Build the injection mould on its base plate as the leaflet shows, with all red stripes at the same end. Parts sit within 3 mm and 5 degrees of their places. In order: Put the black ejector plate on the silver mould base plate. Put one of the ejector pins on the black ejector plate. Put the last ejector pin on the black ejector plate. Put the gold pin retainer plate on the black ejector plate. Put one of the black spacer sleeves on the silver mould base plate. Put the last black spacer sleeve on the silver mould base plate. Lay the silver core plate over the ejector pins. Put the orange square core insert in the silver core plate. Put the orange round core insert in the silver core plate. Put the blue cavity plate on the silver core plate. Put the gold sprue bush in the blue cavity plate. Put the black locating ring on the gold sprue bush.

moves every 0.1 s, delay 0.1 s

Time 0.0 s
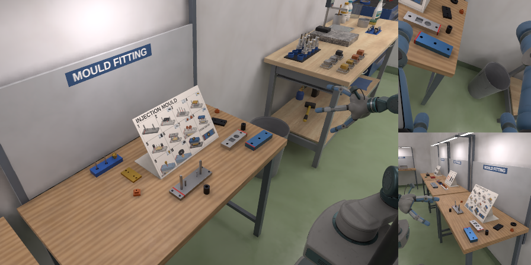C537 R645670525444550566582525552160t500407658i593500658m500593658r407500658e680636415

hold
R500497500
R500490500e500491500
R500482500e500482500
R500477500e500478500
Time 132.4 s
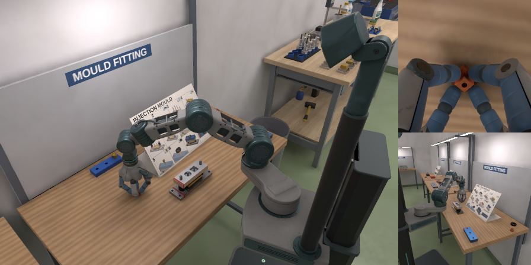C537 R436738472500600500401500484020t500481658i519500658m500520657r480500657e503647476

Rt500504498i495500497m500496498r503500498
Rt500508498i492500496m500494497r507500497
Rt500507498r507500497
Rt500505498i493500497m500494497r506500497
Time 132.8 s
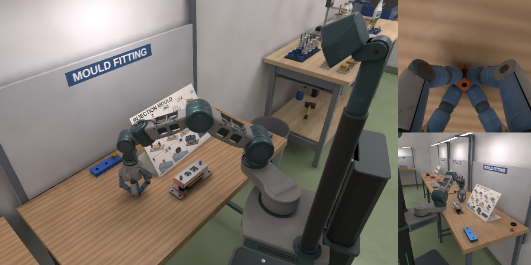C537 R436738472500600500401500484014t500484657i516500656m500517656r483500656e503647476

Ri492500497m500493497r507500497
Rt500506497i491500496m500492496r508500496
R500500501i490500495m500491495r509500496
R501491501500499500500t500507496i489500494m500490494r510500495e505500502
R502479501500498500500t500508496i488500494m500489494r511500494
R508466502500494500500i487500493m500488494r512500494
R515458504500491500500t500509495i486500492m500487493r513500493
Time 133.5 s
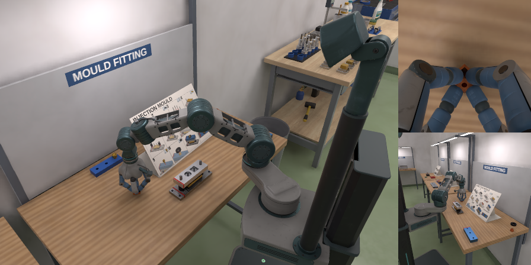C537 R437732473500600500402500482013t500484656i516500656m500516656r483500656e506644477

R527458508500488500500t500510495i485500492m500486493r514500493
R538464511500485500500i484500491m500485492r515500492
R547473513500484500500
R551482515500484499500
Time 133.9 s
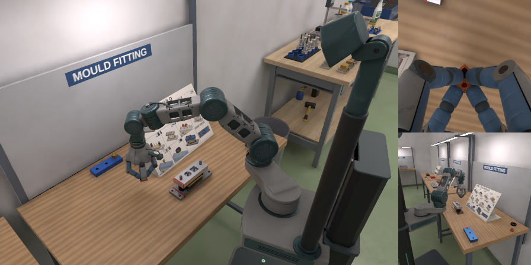C537 R449715477499600500407499463013t500484656i515500656m500516656r483500656e523632481

R554490516500483499500
R555495516500483499500
R555497517500484499500
R554499517500485499500
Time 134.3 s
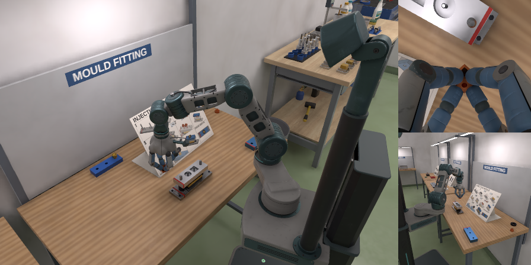C537 R473711484499600500419499441013t500484656i515500656m500516656r483500656e545623485

R552502516499486499500
R547505514499488499500
R534510510500492499500
R520513506500496499500
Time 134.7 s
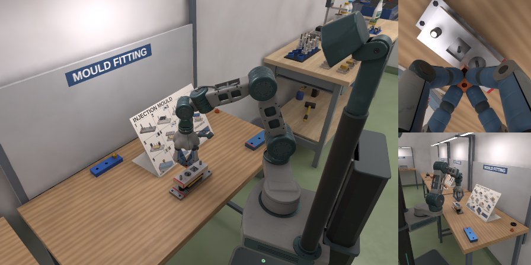C537 R494713490499600500432499427013t500484656i515500656m500516656r483500656e562619486

R509508502500498499500
R503502501
hold
hold
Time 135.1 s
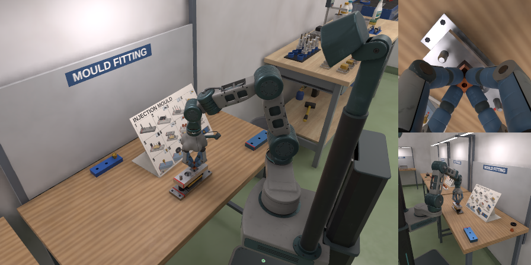C537 R498716491500600500434499425013t500484656i515500656m500516656r483500656e563619486

R500500500
Rt500510495i484501491r515501492
hold
R500499501i484501491r515501492
Ri484501491r515501492
Ri484501491r515501492
Ri484501491r515501492
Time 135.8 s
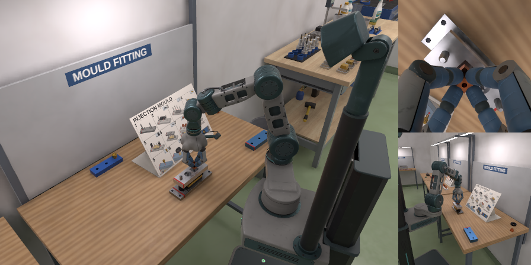C537 R498716491500600500434500425013t500484656i515500656m500516656r484500656e563619486

Ri484501491r515501492
Ri484501491r515501492
R500501499i484501491r516501492
R500501498i484502491r516502492
R500501498i484502491r515502492
R500502500i484502491r515502491
R500505500i484502491r515502491
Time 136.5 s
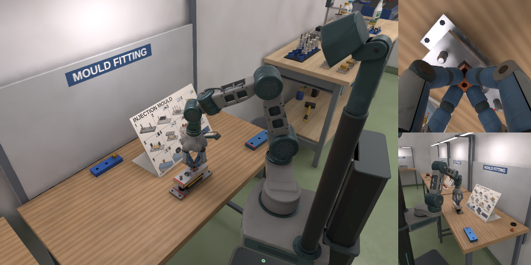C537 R498716491500600500434500425013t500484656i515500656m500516656r484500656e562619486

R500506500i484502491r515502491
R500505500i484502491r515502492
R500505500i484502491r515502492
R500505500i484502491r515502492
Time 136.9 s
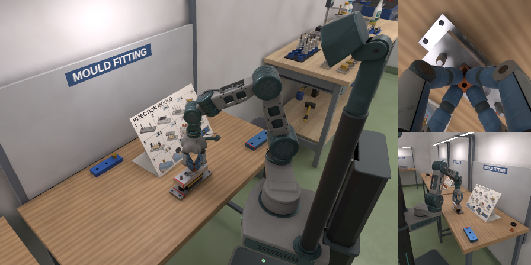C537 R498719491500600500434500425013t500484656i515500656m500516656r484500655e561620486

R500505500i484502491r515502492e500505499
R500505500i484502491r515502492e498504500
R501505500i484502491r515502492e498503500
Ri484502491r515502492e499501500
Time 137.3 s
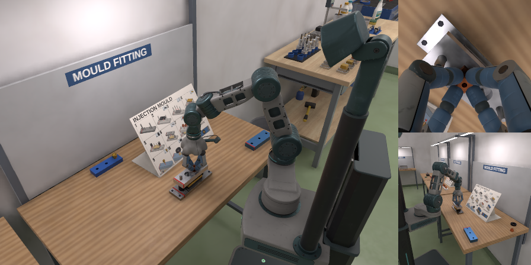C537 R498721491500600500434500425013t500484656i515500656m500516656r484500655e560621486

Ri484502491r515502492
R500500500i484502491r515502492
Ri484502491r515502492
R500500500t500508496i487502493m500488494r512502494
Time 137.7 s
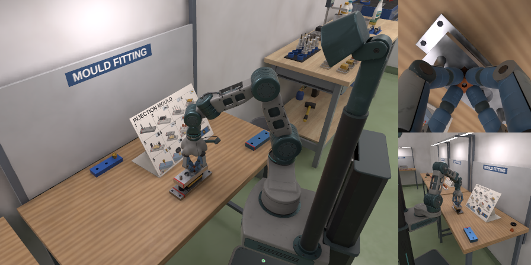C537 R497722491500600500434500425012t500484656i515500656m500516656r484500655e560621486

Rt500503499i495501498m500496498r505501498
Rt500499500i501500500m500501500r499500500
Rt500497500i503500500m500503500r497500500
Rt500496500i504500500m500504500r496500500
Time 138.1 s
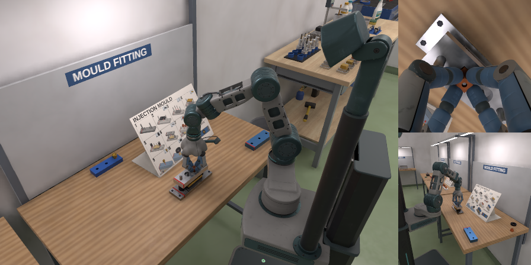C537 R497721491500600500434500425016t500483656i517500656m500518656r481500656e560621486

Rt500496500
Rm500501500r499500500
Rt500496501
hold
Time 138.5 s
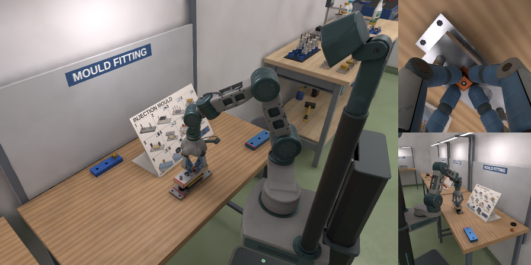C537 R497721491500600500434500425020t500481655i520500656m500521656r479500656e560621486

Rt500496502
R501500501t500492502i503500500m500503500r498500500
R501492501t500490503i505500501m500504501r496500501
R501481501500500501500t500489503i505500501m500504501r496500501
R499467500501500509500t500491502m500503501r496500501
R495458498502500518500t500499501
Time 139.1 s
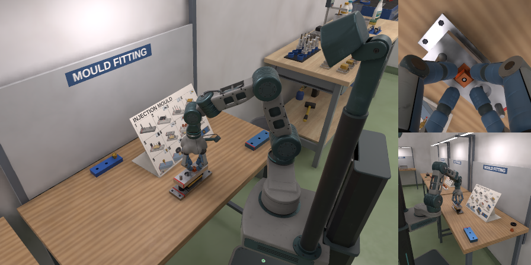C537 R497716491498600500434499425034t500471658i524500657m500524657r476500657e566619486

R486460496502500526500t500503499i502500500
R472469493501500529500t500504499m500501500
R462488491500499526500
R458505491499499522500
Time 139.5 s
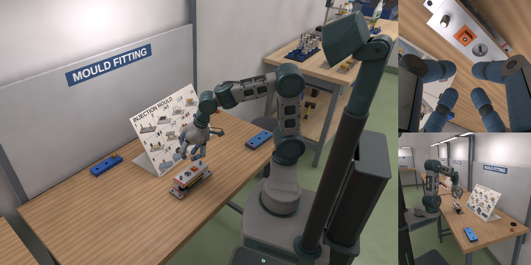C537 R488700489461592502439476424034t500473658i526500657m500526657r474500657e581616484

R467516493499499515500
R480518495499500508500
R492512498
R497505500
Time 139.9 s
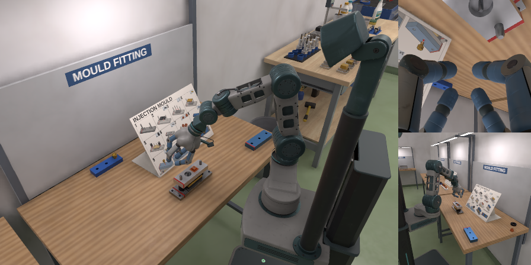C537 R475706486445583501445465424034t500473658i527500657m500526657r474500657e574617484

hold
hold
hold
hold
B497500497
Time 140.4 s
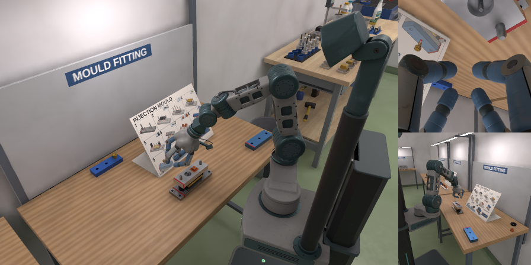C537 R475707486445583501445464424034t500473658i527500657m500526657r474500657e574617484

B487500484
B473501468
B461501458
R503499500 B454501453
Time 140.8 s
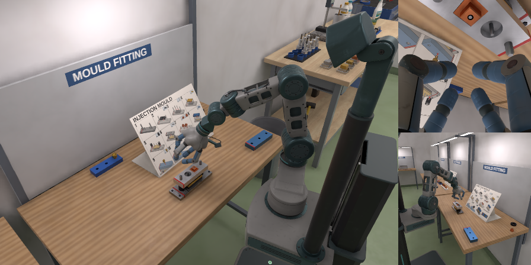C537 R491707494445583507437464431034t500473658i527500657m500526657r474500657e589617481

B454501450
B460501454
B470500467
B484499484
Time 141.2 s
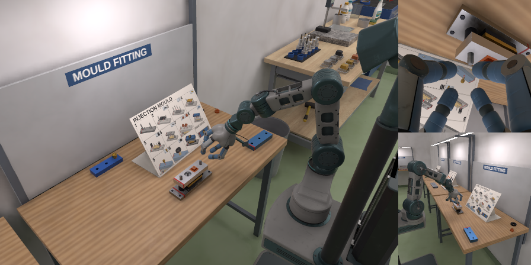C537 R517707500446583515428464441034t500473658i527500657m500526657r474500657e612617473

R497501499 B499499494
B510499487
R498501501 B520499471
R501500502 B529498456
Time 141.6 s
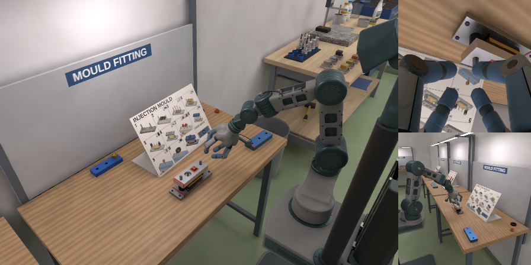C537 R516707505447583517426464443034t500473658i527500657m500526657r474500657e610617475

B536497445
B543496438
R501500501 B549496433
B552495430
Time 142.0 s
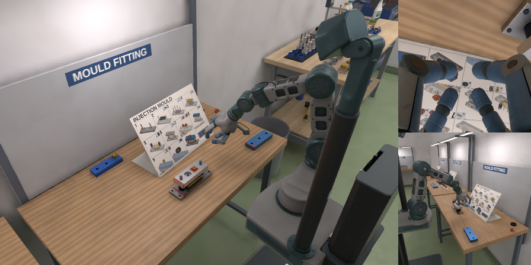C537 R520707535451583526417464458034t500473658i527500657m500526657r474500657e606617488

B554495427
B555495428
B554495431
B551496435
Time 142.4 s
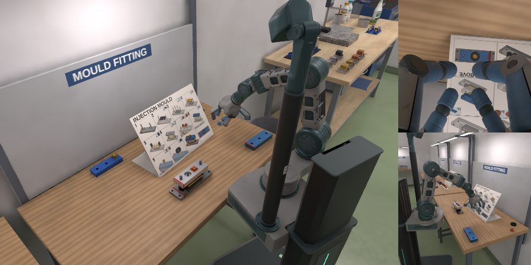C537 R531707572459583537409464478034t500473658i527500657m500526657r474500657e604617506

B546496442
B540497449
B533498459
R499499499 B525498470
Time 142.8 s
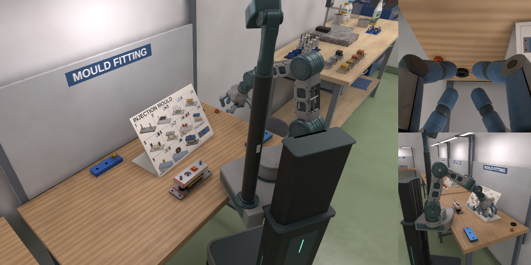C537 R544707597465583543407464494034t500473658i527500657m500526657r474500657e605617519

B515499481
B506499493
R499499498
hold
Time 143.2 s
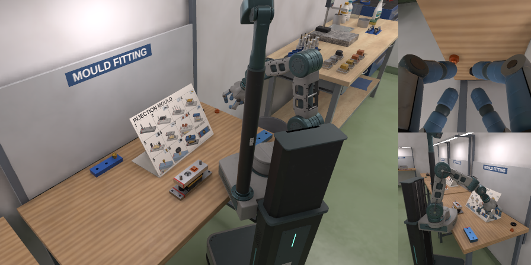C537 R546707602467583544407464496034t500473658i527500657m500526657r474500657e605617523

hold
hold
hold
hold
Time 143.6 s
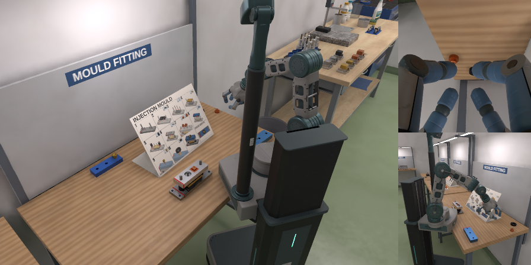C537 R546707602467583544407464497034t500473658i527500657m500526657r474500657e605617522

hold
hold
hold
R500488501 B500500500
